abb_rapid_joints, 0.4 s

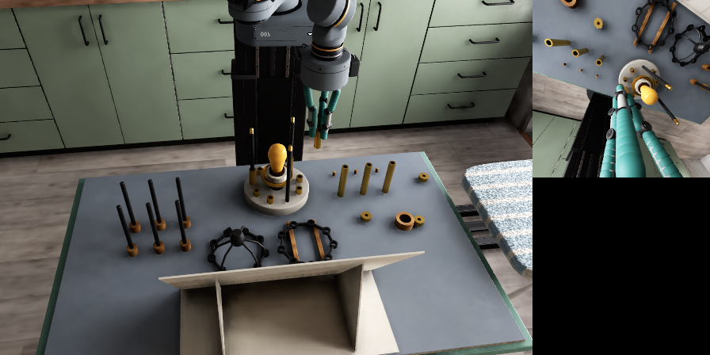R joints 23 -57 25 132 -6 27 -45, 435 93 208, 0 1 -100, 94 -33 -1, 15. Torso joints 880. Base. Camera 1279 -61 863, -72 3 -69, 3 100 1
MoveAbsJ [23.4,-56.8,24.7,131.9,-5.6,26.9,-45.3], vmax, fine, tool0;
g_MoveTo 15.2;
Set_torso [880.1];
Set_base [0.0,0.0,0.0];

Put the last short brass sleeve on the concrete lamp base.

MoveAbsJ [25.5,-47.3,16.8,121.6,-13.0,48.5,-50.6], vmax, fine, tool0;
g_MoveTo 10.2;
Set_base [0.0,-0.1,0.0];
